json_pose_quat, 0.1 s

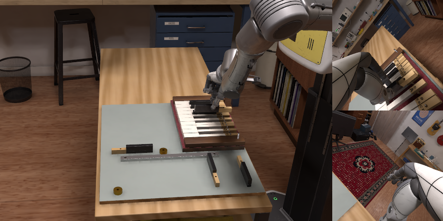R 594 -320 502, 0 0 -100, 100 0 0, 104, tips 9 -10 133, 25 112 135, 7 113 135, -11 113 131. L 403 -49 96, 19 -9 -98, 26 97 -4, 0, tips 17 -38 134, 17 -60 135, 7 -49 68, -11 -47 60. Camera 1038 1060 810, -33 -79 -51, -93 37 3
{"right": {"position": [0.594, -0.320, 0.502], "rotation": [0.002, -0.707, -0.707, 0.000], "gripper": 0.104, "thumb": [0.009, -0.010, 0.133], "index": [0.025, 0.112, 0.135], "middle": [0.007, 0.113, 0.135], "ring": [-0.011, 0.113, 0.131]}, "left": {"position": [0.403, -0.049, 0.096], "rotation": [0.102, 0.128, 0.986, -0.031], "gripper": 0.000, "thumb": [0.017, -0.038, 0.134], "index": [0.017, -0.060, 0.135], "middle": [0.007, -0.049, 0.068], "ring": [-0.011, -0.047, 0.060]}}

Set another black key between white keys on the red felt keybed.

{"right": {"position": [0.595, -0.318, 0.502], "rotation": [0.001, -0.707, -0.707, 0.000]}, "left": {"position": [0.402, -0.048, 0.090], "rotation": [0.105, 0.119, 0.987, -0.033], "thumb": [0.017, -0.051, 0.130], "index": [0.019, -0.048, 0.131], "middle": [0.007, -0.048, 0.068], "ring": [-0.011, -0.046, 0.060]}}
